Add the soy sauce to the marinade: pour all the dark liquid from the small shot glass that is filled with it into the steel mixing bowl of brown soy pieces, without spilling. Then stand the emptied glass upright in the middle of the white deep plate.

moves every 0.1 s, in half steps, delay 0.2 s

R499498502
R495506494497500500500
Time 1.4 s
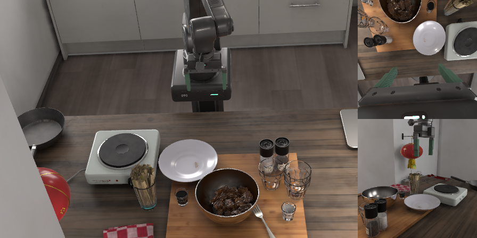C541 R495780613500600500400500507110e494696702

R485518480493500500493
R474534464490498500500
R464546453486498500489
R459556444483498500500
R454560436480498501488
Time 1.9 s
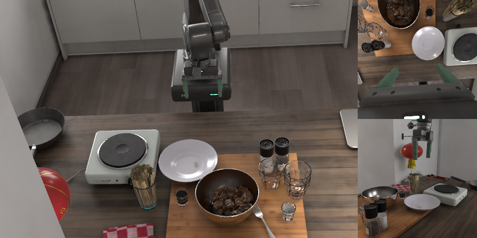C541 R491786607500600494400500506093e494697699

R454564433480496501500
R455566435477496501491
R457568436477498501500
R458568439480498501497
R462570439480496501500
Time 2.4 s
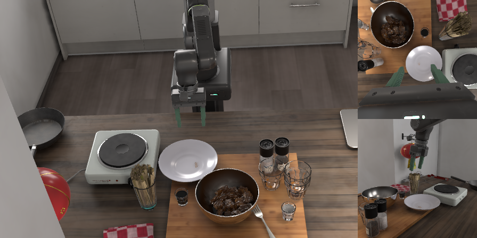C541 R479804589500597476400501503071e491701685

R465572439477496501500
R469572439477498501500
R474574443478498500500
R480572449480498501500
R485564458482498502500
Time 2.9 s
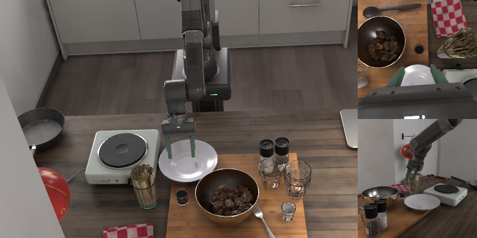C541 R469824572500591459400501500068e487711668

R493550471486498500500
R498536482490498500500
R500520490494500501500
hold
hold
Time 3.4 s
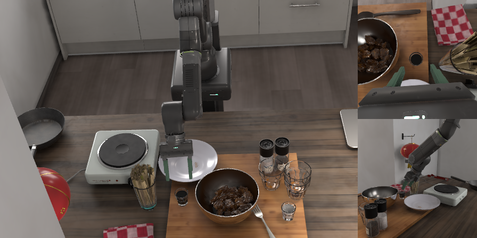C541 R466839563501585448400500498068e485721655

hold
hold
hold
R500498503
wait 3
R502512494
R501528484
R502538477
R500542476
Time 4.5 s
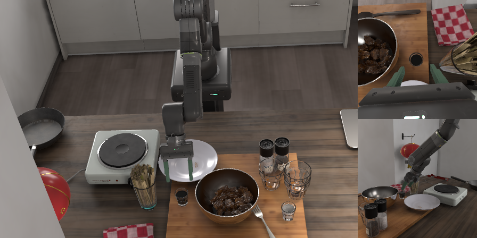C541 R466840562501585447400500499068e485722654

R500540476
R500536478
R501526484
R502518490
R501508496
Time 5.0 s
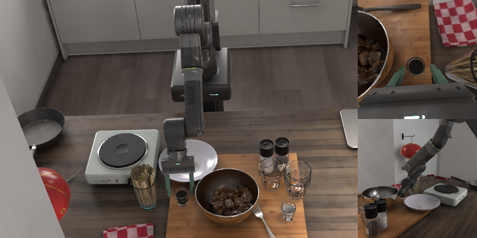C541 R466851555501585448400500499068e485732645

hold
hold
R500498503498500499472
hold
hold
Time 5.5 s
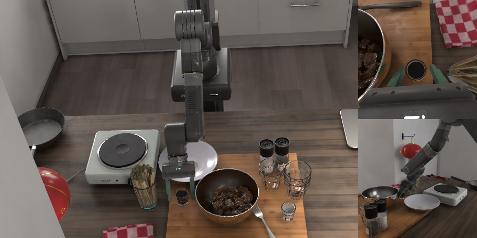C541 R466854554501585447400500499068e485734643

hold
hold
hold
hold
R502498501500500500493
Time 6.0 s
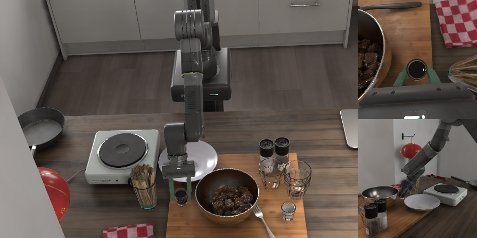C541 R466854554501585447400501499046e485734643

hold
hold
hold
hold
R499498502
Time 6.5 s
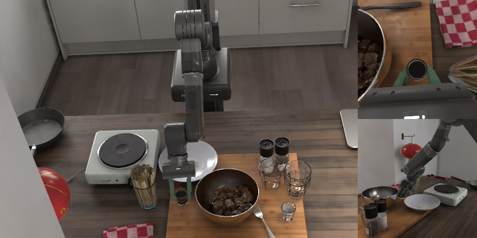C541 R467854554501585447400500499045e485734643

R499494502
R499488502
R502476501
R502464501
R502450501
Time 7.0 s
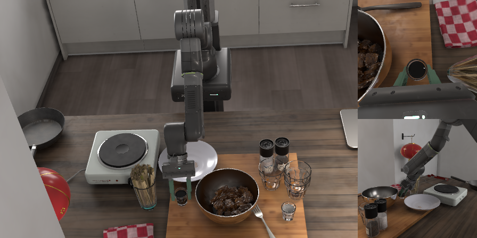C541 R466853554501585447400501499045e485734644

R502434501
R506424502500504500500
R516418501500510500500
R533422501500512500500
R555438502500514500500
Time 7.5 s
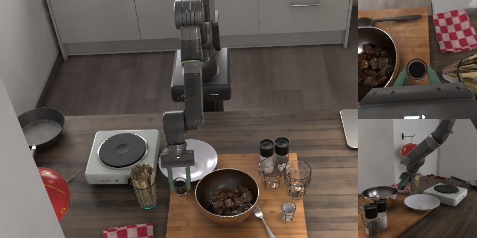C541 R467838553500585447400501500045e486726651

R573458500500514500500
R583478500499514502500
R588492500499514502500
R591500503498514499500
R587504502498514499500
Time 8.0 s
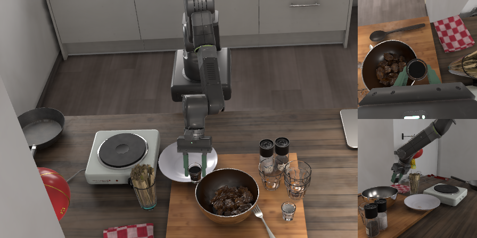C541 R483824553493585448401500513045e496719657

R573504500500510500500
R559504500500506500500
R541502504501504498500
R525500503
R510498502498500499500
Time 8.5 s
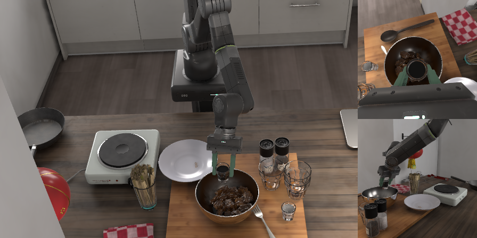C541 R505825553487585449403499524045e507722657

hold
hold
hold
hold
hold
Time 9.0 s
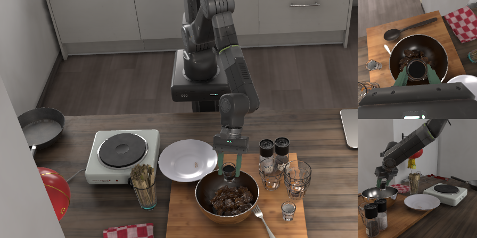C541 R508826553487585449403500524045e509722657

R497498500
hold
hold
hold
hold
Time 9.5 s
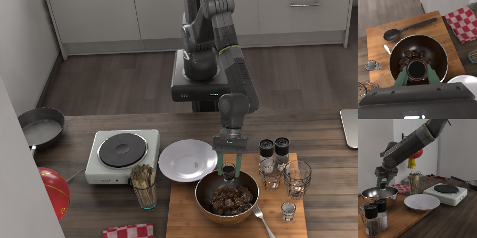C541 R508826553487585449403500524045e509722657

R499498504507508497500
R503498507513516495500
R505500506519520494500
R506502509523524492500
R506504509527526490500
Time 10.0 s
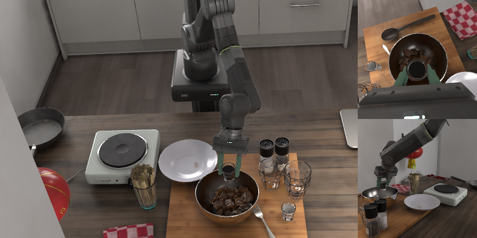C541 R508826553486587454405501530045e510723656

R507504507525526488500
R508506506524526487500
R507504505523526484500
R508504503524526483500
R508504503523526482500
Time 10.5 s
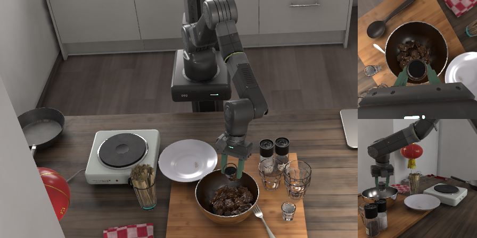C541 R511827555487597478415500552045e511730650

R508506503521524481500
R506504502521524481500
R506504499521524481500
R506504499520524478500
R506504499517524475500
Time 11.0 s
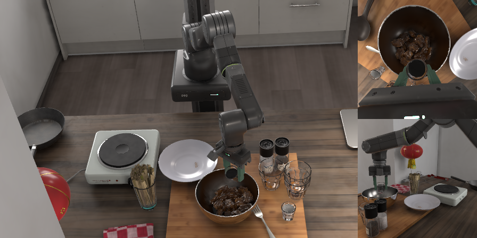C541 R513829555502600501430501572045e509739642

R504502498517522475500
R504500498517522473500
R505498496517522473500
R505496496515522471500
R503496495513520470500
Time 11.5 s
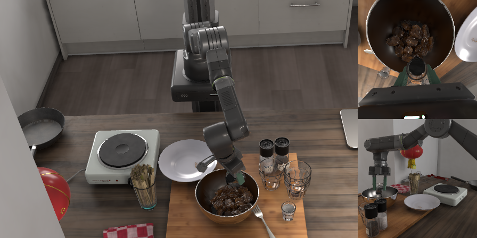C541 R515831554527595515448501585045e502749635

R502496497513520470500
R501496496512520469500
R500496497510518468500
R498494496510518468504
R497492498510516465500
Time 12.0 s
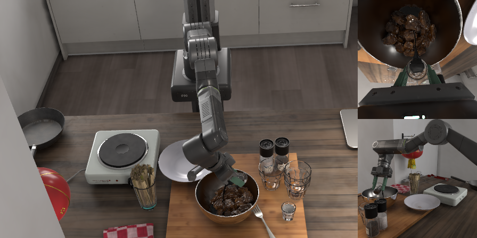C541 R516830552555581519466501594045e493755631

R497494498510514465500
R495494497508514464500
R495494497505514465500
R494494498505512465500
R494494498505508465500
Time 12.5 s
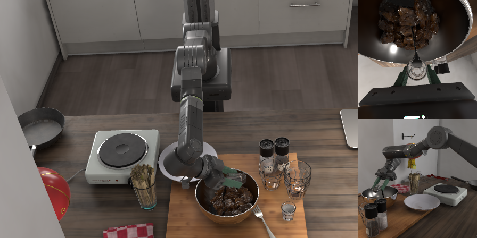C541 R516829551580557515481501598045e483760628

R494494498505506469500
R494496501504504476500
R496496502502502487500
hold
hold
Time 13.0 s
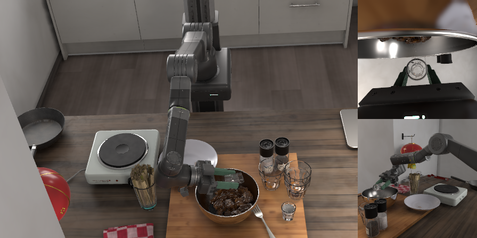C541 R514828550595531511489501599045e475767627

hold
hold
R503498502
hold
hold
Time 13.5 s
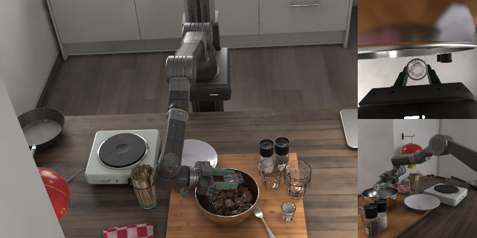C541 R514828550595529511489501599045e475768627

hold
hold
hold
hold
hold
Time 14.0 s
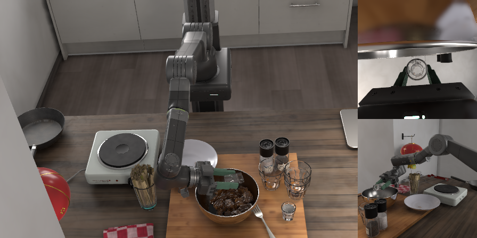C541 R514828550595529511489501599045e475768627

hold
hold
hold
hold
hold
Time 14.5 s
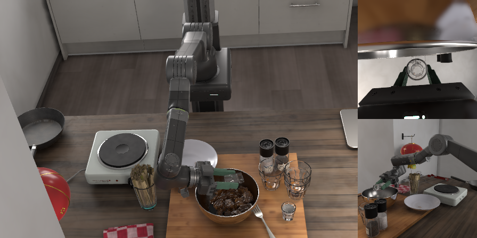C541 R514828550595529511489501599045e475768627

R500498503499500512500
R500500503497500525500
R500500503494500537500
R498502503494500547500
R491496509493500551500
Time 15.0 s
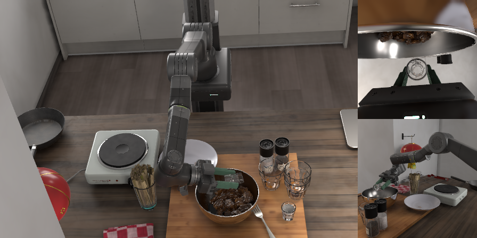C541 R514828550592538510489500599045e477764628

R483490520493502551500
R469484537494506550500
R454480551496508551500
R445482564496510551500
R440484572496510551500
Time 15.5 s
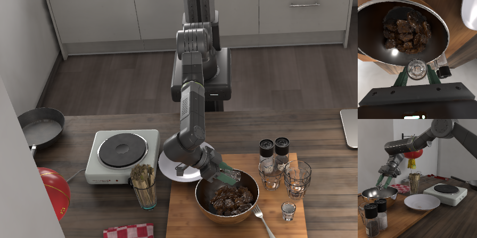C541 R510827554566575505491501600045e486745636

R436488577498510552500
R436494577500510552500
R436500577500510552500
R434506576500510552500
R436512575503510551500
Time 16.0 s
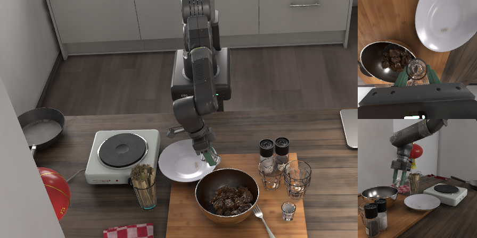C541 R494824573524597499500501600045e492722654

R437522573503512551500
R442538569503512551500
R449552562506510551500
R463564545506506548500
R478570528505504542500
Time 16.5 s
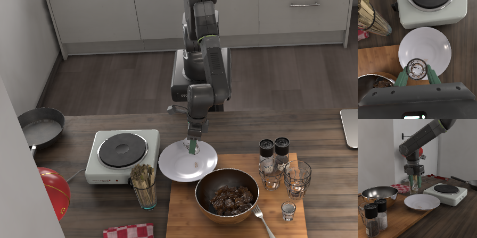C541 R477829593477597501509501600045e497714664

R487562518504504529500
R493546510502502514500
R497524505
hold
hold
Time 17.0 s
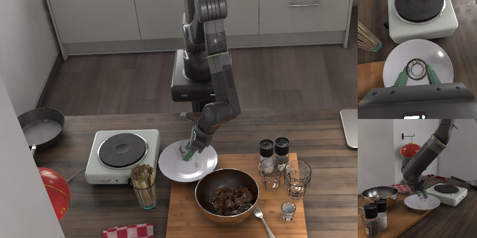C541 R471845599448585507513500599045e504724653

hold
hold
R499498502499500502500
hold
R499500502
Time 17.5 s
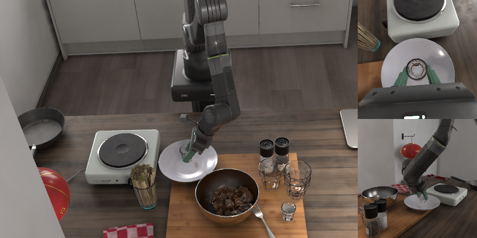C541 R471846600448585507513500599045e504725653

hold
hold
R499498502
hold
hold
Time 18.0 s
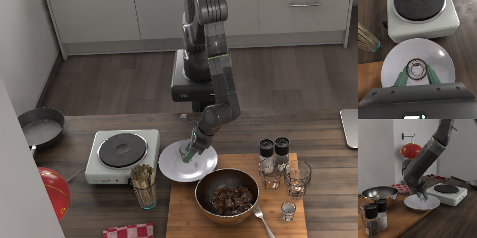C541 R471846600447585507513500599045e504725653

hold
hold
hold
hold
hold
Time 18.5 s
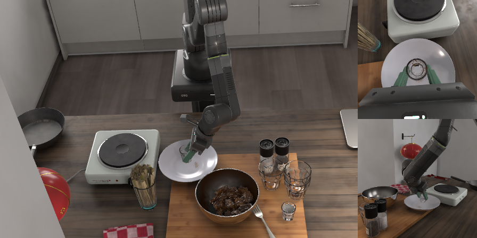C541 R471846600447585507513500599045e504725653

hold
hold
R500512503
R500526503
R502526501
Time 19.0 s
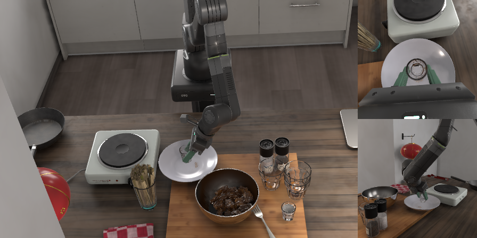C541 R471846600447585507513500599045e504725653

R502518501
R500512503
R499508502
hold
hold
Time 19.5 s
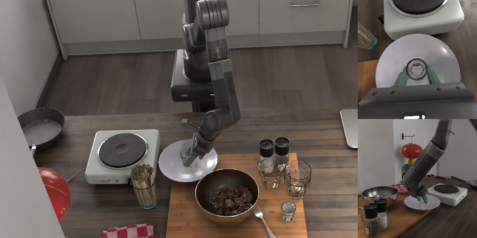C541 R471852600447585507513500599045e505729649

hold
hold
R499500502500500500523
hold
hold
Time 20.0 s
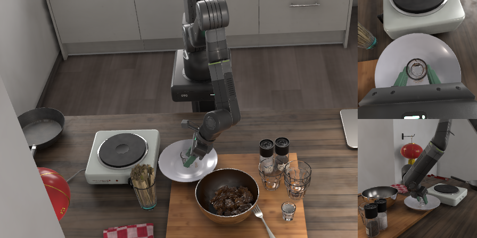C541 R471853600447585507513500599045e504729649

hold
hold
hold
R500496503
R506480502
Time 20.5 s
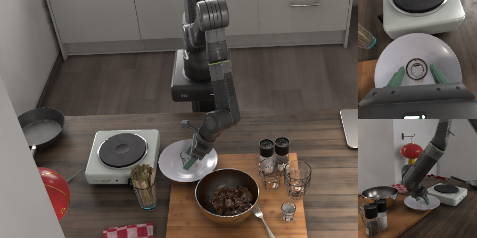C541 R471853600447585507513500599068e504729649

R514460500
R521434498
R527410497
R526400498
R523400499
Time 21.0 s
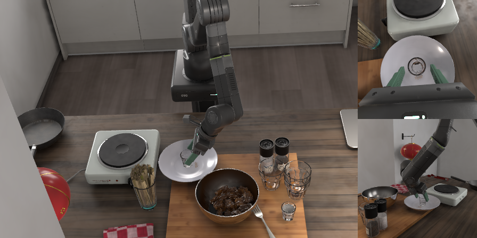C541 R474845599447585507513500599068e505724654

R520416499
R514436500
R504462501
hold
R499498502
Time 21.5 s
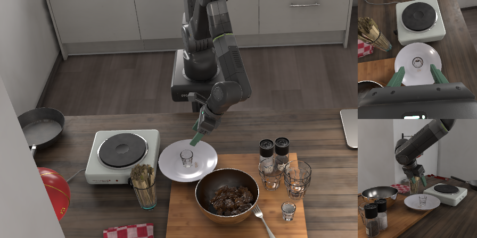C541 R480821598447585506513500599068e506714666

hold
hold
hold
hold
hold
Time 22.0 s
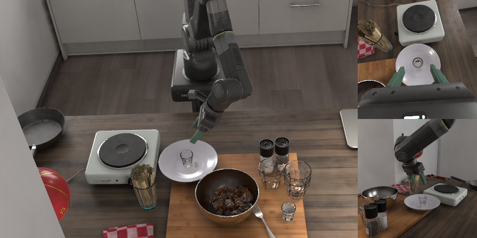C541 R480819598447585507513500599068e506713667

hold
hold
hold
hold
hold
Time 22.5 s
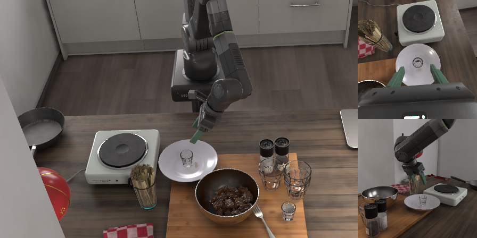C541 R480819598447585507513500599068e506713667

hold
hold
hold
hold
hold
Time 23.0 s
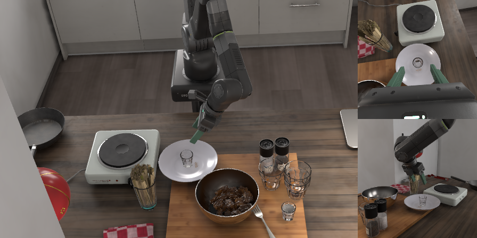C541 R480819598447585507513500599068e506713667

hold
hold
hold
hold
hold
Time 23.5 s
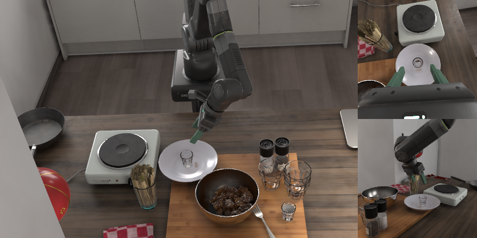C541 R480819598447585507513500599068e506713667

hold
hold
hold
hold
hold
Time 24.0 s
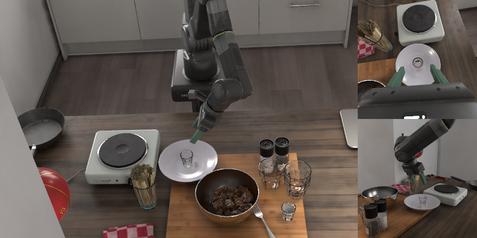C541 R480819598447585507513500599068e506713667

hold
hold
hold
hold
hold
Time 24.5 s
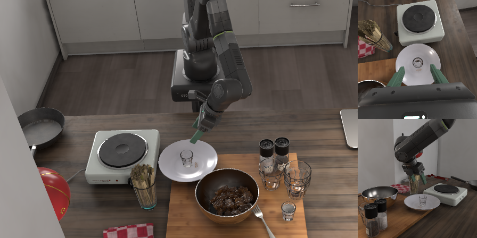C541 R480819598447585507513500599068e506713667

done
